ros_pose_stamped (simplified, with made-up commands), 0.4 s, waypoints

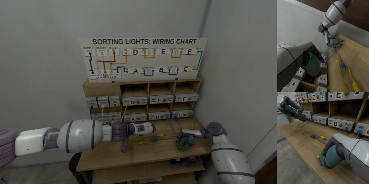R 600 -298 20, -32 46 -83, 84 54 -3, 6, tips 22 39 153, 24 78 155, 9 54 93. L 646 -77 128, 62 -32 -72, 2 92 -40, 11, tips 22 -36 153, 24 -80 155, 9 -55 93. Base. Head 0 29. Camera 156 0 695, 88 0 -48, 0 -100 0
right_pose: {position: {x: 0.5999, y: -0.2982, z: 0.0195}, orientation: {x: -0.463, y: -0.837, z: -0.127, w: 0.264}}
right_gripper: {position: 0.0064}
right_thumb: {thumb_x: 0.0220, thumb_y: 0.0394, thumb_z: 0.1533}
right_index: {index_x: 0.0235, index_y: 0.0778, index_z: 0.1548}
right_middle: {middle_x: 0.0087, middle_y: 0.0545, middle_z: 0.0927}
left_pose: {position: {x: 0.6460, y: -0.0767, z: 0.1277}, orientation: {x: -0.058, y: 0.925, z: -0.195, w: 0.322}}
left_gripper: {position: 0.0106}
left_thumb: {thumb_x: 0.0216, thumb_y: -0.0360, thumb_z: 0.1533}
left_index: {index_x: 0.0235, index_y: -0.0796, index_z: 0.1547}
left_middle: {middle_x: 0.0086, middle_y: -0.0546, middle_z: 0.0927}
base: {forward: 0.0000, left: 0.0000, turn_left: 0.000}
head: {pan: -0.001, tilt: 0.501}

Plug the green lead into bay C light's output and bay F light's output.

right_pose: {position: {x: 0.5997, y: -0.2977, z: 0.0174}, orientation: {x: -0.464, y: -0.836, z: -0.125, w: 0.265}}
right_gripper: {position: 0.0006}
right_thumb: {thumb_x: 0.0211, thumb_y: 0.0450, thumb_z: 0.1535}
right_index: {index_x: 0.0235, index_y: 0.0717, index_z: 0.1549}
right_middle: {middle_x: 0.0086, middle_y: 0.0545, middle_z: 0.0927}
left_pose: {position: {x: 0.6465, y: -0.0768, z: 0.1276}, orientation: {x: -0.058, y: 0.925, z: -0.195, w: 0.322}}
left_thumb: {thumb_x: 0.0216, thumb_y: -0.0356, thumb_z: 0.1533}
left_index: {index_x: 0.0234, index_y: -0.0795, index_z: 0.1547}
left_middle: {middle_x: 0.0086, middle_y: -0.0546, middle_z: 0.0929}
